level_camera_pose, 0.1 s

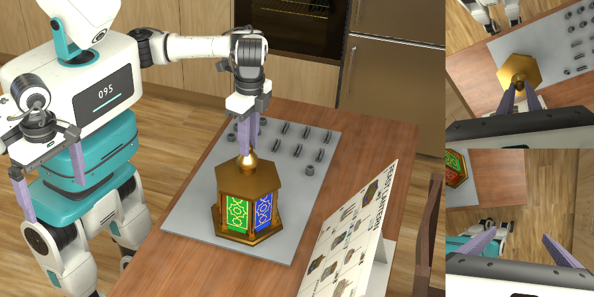R -360 830 917, 0 100 0, -57 0 -82, 128. L 55 863 1133, 0 100 0, 57 0 82, 26. Base. Camera 1997, -1 61 79, 100 1 0
R410707479500600500443500418128 L514716533500600500557500582026 B500500500

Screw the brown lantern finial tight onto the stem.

L514716533500600500570500572022
